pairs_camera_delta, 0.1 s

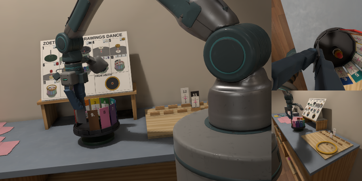R -207 67 1156, 12 97 23, 42 -26 87, 2. Base. Camera 1213, -11 -97 -23

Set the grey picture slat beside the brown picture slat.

position x=+2 y=+15 z=+3 rotation rx=+0.3 ry=+0.1 rz=+0.1 grip=-2 | base forward=+0 left=+0 turn_left=+0.0
